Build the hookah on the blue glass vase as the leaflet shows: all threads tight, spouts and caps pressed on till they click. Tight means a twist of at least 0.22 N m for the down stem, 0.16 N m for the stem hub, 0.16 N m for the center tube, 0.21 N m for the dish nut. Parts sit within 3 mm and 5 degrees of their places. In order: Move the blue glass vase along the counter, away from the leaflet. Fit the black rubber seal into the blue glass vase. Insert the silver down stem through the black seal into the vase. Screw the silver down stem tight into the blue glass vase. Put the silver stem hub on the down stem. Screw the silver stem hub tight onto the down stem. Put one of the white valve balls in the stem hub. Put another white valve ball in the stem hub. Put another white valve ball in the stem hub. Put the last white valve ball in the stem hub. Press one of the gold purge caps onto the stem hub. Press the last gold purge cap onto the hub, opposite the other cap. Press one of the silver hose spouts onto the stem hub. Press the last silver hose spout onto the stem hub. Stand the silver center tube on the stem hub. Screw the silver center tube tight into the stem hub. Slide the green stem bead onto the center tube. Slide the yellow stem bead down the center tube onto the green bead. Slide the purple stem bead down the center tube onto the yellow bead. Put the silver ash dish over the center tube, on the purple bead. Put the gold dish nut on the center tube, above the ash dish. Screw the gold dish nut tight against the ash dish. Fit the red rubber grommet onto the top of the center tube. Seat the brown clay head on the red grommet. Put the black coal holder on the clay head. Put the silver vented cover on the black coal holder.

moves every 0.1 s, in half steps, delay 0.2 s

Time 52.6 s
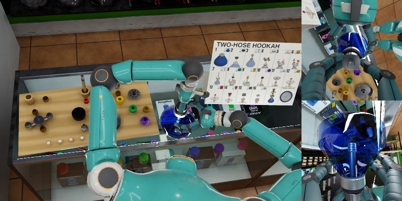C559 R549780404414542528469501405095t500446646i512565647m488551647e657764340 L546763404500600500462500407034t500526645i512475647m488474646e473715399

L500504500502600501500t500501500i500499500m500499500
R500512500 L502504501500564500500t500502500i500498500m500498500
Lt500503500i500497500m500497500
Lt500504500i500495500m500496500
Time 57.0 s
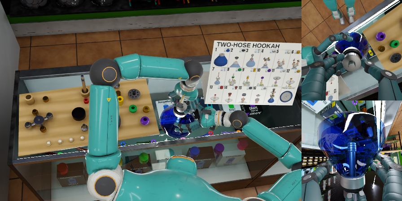C559 R549780404413542528469501405094t500446646i512564647m488550647e657764340 L546763404500600500415500553036t500528645i512476646m488474647e476687384

L502502501502610501500t500489497i500509498e494522516
L504500501502610501500t500488497m500508498
L504500501499610502500t500487496i500510497m500509497
L504500501499610502500
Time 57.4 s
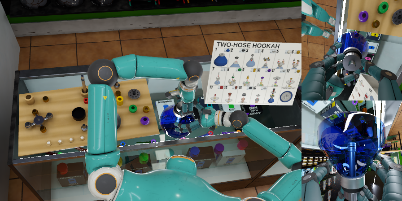C559 R549780404414542528469501405093t500446646i512564647m488550647e657764340 L546764405500600500481500598036t500528645i512476646m488475646e474693389

L503502500500610500500m500509498
L504502498500610500500e497520510
L504500498500610500500
L505500497500610500500
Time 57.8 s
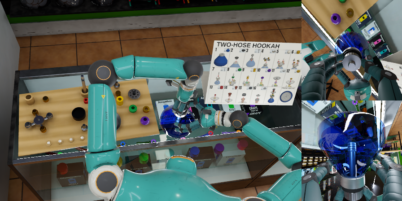C559 R549780404414542528469501405093t500447646i512564647m488550647e657764340 L546764405500600500559500581035t500528645i512476646m488475646e473699392

L505502497500610500500
L504502495500612500500
L504500495500612500500e498518509
L504500495500610500500
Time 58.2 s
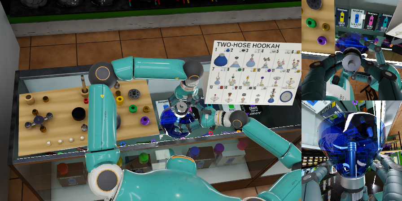C559 R549780404414542528469501405093t500447646i512564647m488550647e657764340 L546764405500600500599500512035t500527645i512475646m488475646e473704395

L504502495500610500500
L501502496500612500500
L501502496500612500500e499518507
L501500496499610502500
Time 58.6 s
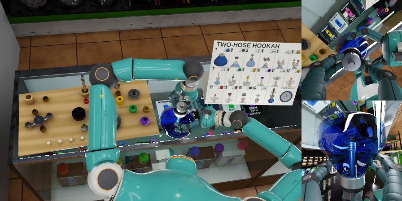C559 R549780404414542528469501405093t500447646i512564647m488550647e657764340 L546764405500600501576501435035t500527645i512475647m488474647e473709397

L501502496499610502500
L500502497497610500500
L500502497499610502500e501516506
L500502497500612500500t500489497i500513496m500511497
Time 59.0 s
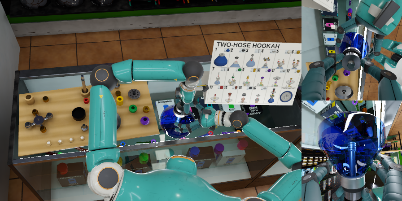C559 R549780404414542528469501405093t500447646i512564647m488550647e657764340 L546764405500600501504501400035t500527645i512475647m488474647e473713399

L500502497500612500500t500492498i500510498m500508498
L501502498499610502500t500497499i500503499m500503499
L501502498499602502500t500501500i500499500m500499500
L501502498499566502500t500502500i500497500m500498500
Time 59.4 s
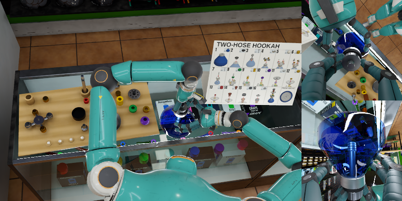C559 R549780404414542528469501405093t500447646i512564647m488550647e657764340 L546764405501600501430501429035t500527645i512475647m488474647e472717400

Lt500503500i500496500m500497500
L500500500t500504500i500495500m500496500
L500500500500492500500t500505500i500495500m500496500
L500500500500454500500t500503500e497486495
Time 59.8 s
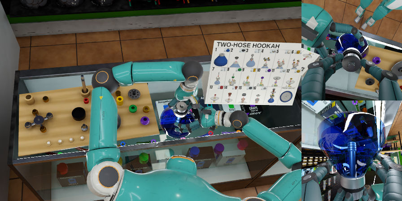C559 R549780404414541528469501405093t500447646i512564647m488550647e657764340 L546764404500600500408500461041t500530645i512472647m488471647e473720401

L502502501500414500500
L502500501500394500500
L500502500498390499500
L499500502498390499500t500500501e495478493
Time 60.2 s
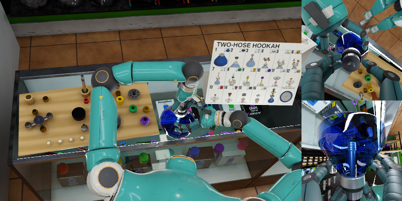C559 R549780404414542528469501405093t500447646i512564647m488550647e657764340 L546764404500600500432500426048t500533645i512468647m488468647e473718400

L500500503500390500500
L502500501500390500500
L502500501501390498500
L502500501500390497500
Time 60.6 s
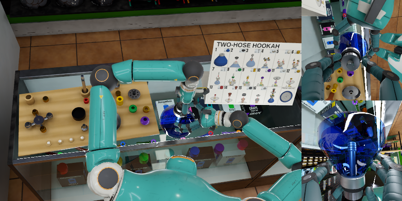C559 R549780404414541528469501405093t500447646i512564647m488550647e657764340 L546764404500600500508500400048t500533646i512468647m488468647e473713399

L502500501498390499500e499476492
L500500503500392500500
L500500503500390500500
L500500503498390499500
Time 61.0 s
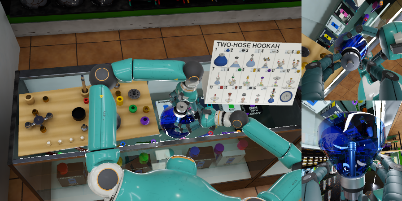C559 R549780404414541528469501405093t500447646i512564647m488550647e657764340 L547764404500600500579500438048t500533646i512468647m488468647e473709397

L500500503498390499500
L499500502500390500500e503474487
L499500502500390500500
L499500502500392500500
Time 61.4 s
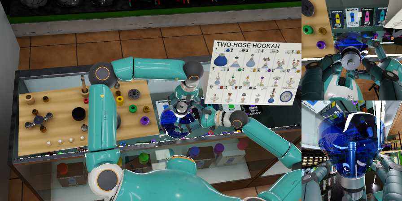C559 R549780404414541528469501405093t500447646i512564647m488550647e657764340 L547764404500600500599500516048t500533646i512468647m488468647e473705396

L500504503500390500500
L500502503500390500500e504472485
L499500502498390499500
L499498502500390497500
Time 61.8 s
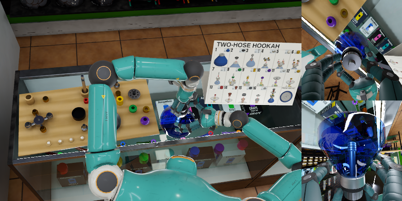C559 R549780404414541528469501405093t500447646i512564647m488550647e657764340 L546764405500600500555500583048t500533646i512468647m488468647e473700393

L499500502500390500500
L499500502500392500500
L500500500500392500500e508472481
L500500500498390499500
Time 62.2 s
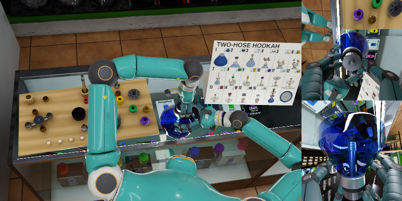C559 R549780404414541528469501405093t500447646i512564647m488550647e657764340 L546764405500600500476500597048t500533646i512468647m488468647e474695390

L500500500498390499500t500495500i500504500m500504500
L499502502500390500500t500494500i500505500m500505500
L499500502500398500500i500505500m500505500
L500500500501436498500i500505500m500505500
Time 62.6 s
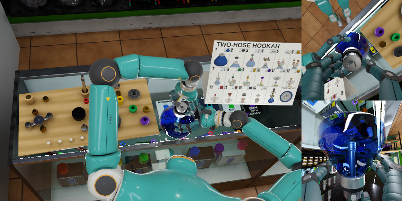C559 R549780404414541528469501405093t500447646i512564647m488550647e657764340 L546764404500600500413500549045t500531646i512469647m488469647e476689386

Lt500500499i500505500m500505500
L502502501500498500500i500505500m500501500
Li500505500
L499500502500508500500i500505500
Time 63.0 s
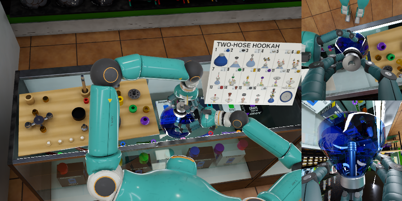C559 R549780404414541528469501405093t500447646i512564647m488550647e657764340 L546764404500600501401500512039t500530646i512474647m488473647e477686383

L499502502500546500500t500500501i500506500e493506505
L499502502499586502500t500497500i500503499m500503499
L500502503499606502500t500492498i500506498m500507498
L501500506502610501500t500486496i500509497m500510498
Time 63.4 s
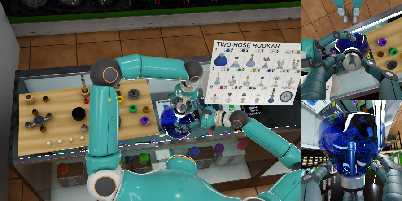C559 R549780404414541528469501405093t500447646i512564647m488550647e657764340 L546764404501600500406500535039t500531646i512476647m488473647e477686384

L500500503502610501500t500488496i500508497m500508498
L502500501500610500500t500491498m500507499
L503500503500610500500t500492498i500507498m500506499
L503500503500610500500t500490497m500507498e497520513
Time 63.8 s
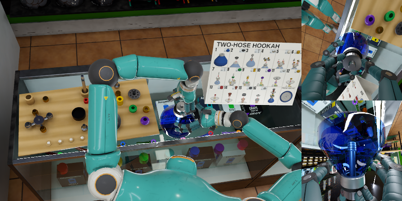C559 R549780404414541528469501405093t500447646i512564647m488550647e657764340 L546764404500600500462500592035t500529645i512477646m488475646e475692388

L504500501502610501500t500489497i500509498
L504502501502610501500t500487496i500510497m500509497
L504502501500610500500
L506500499500610500500t500488497m500508498
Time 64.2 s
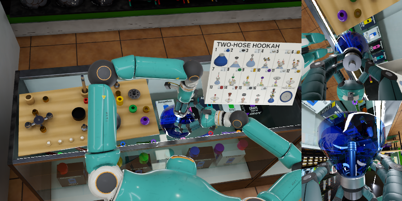C559 R549780404414542528469501405093t500447646i512564647m488550647e657764340 L546764405500600500541500591035t500529645i512477646m488476646e473698392

L504500498501610498500
L505502497500610500500e498518509
L505502497500612500500
L504502498500612500500
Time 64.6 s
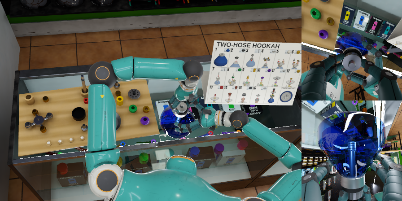C559 R549780404414542528469501405093t500447646i512564647m488550647e657764340 L546764405500600500595500532035t500528645i512476646m488475646e473704395

L503502497498612499500
L503502497498612499500e498520509
L503502497500610500500
L504502495500610500500
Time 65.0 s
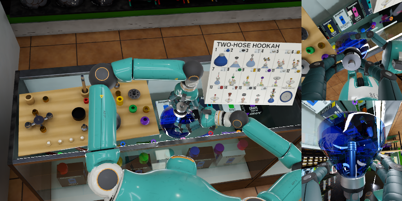C559 R549780404414542528469501405093t500447646i512564647m488550647e657764340 L546764405500600500588500452035t500528645i512475646m488475646e473708397

L503502497498612499500
L503504497498612499500i500513497m500509498e501518506
L501504496500612500500
L501504496499612502500
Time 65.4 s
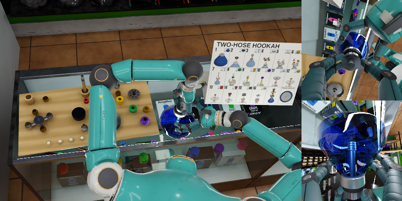C559 R549780404414542528469501405093t500447646i512564647m488550647e657764340 L546764405500600501525500403035t500527645i512475646m488475646e472713399

L503504497499612502500
L503504497499610502500t500492498i500510498m500507499
L501504496499610502500t500497499i500503499m500502499
L501502496499604502500t500501500i500499500m500499500e503512505
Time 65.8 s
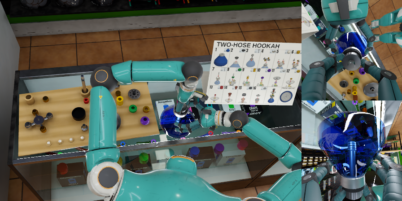C559 R549780404414541528469501405093t500447646i512564647m488550647e657764340 L546764405501600501446501416035t500527645i512475647m488475646e473716400

L500502497499566502500t500502500i500497500m500498500
L501502498499524502500t500503500i500496500m500497500
L501502498t500504500i500495500m500497500
L500502500500494500500t500506500i500495500m500495500
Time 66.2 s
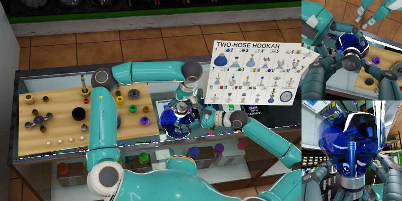C559 R549780404414541528469501405093t500447646i512564647m488550647e657764340 L546764404500600501408501461039t500529645i512473647m488472647e473719401

L500502500500458500500m500496500
L502500501498420499500t500502501m500498500
L502500501498402499500
R498514499 L499500502500398500500t500499500
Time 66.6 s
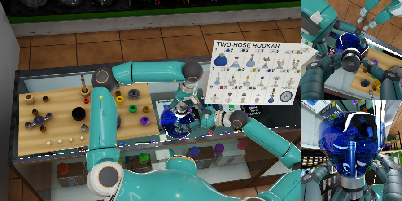C559 R549780404414541528469501405093t500447646i512564647m488550647e657764340 L546764404500600500418500443049t500534645i512468647m488468647e473719401

L500500500500396500500e498478493
L502502501498396499500
L502502501498398499500
L500502503500398500500
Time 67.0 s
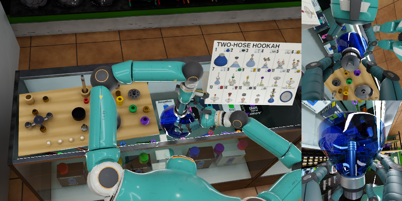C559 R549780404414541528469501405093t500447646i512564647m488550647e657764340 L546764404500600500481500402049t500534645i512468647m488468647e473716400

L500500503500398500500e499478492
L502500501500398500500
L500500500500398500500
L500502503498398499500
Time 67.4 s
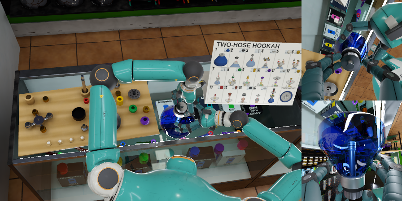C559 R549780404414541528469501405093t500447646i512564647m488550647e657764340 L546764404500600500554500416049t500534645i512468647m488468647e473712398

L500500503500398497500e498478490
L500500503500398500500t500496500i500504500m500504500
L499500502500398500500t500495500i500505500m500505500
L499502502500404500500i500505500m500505500
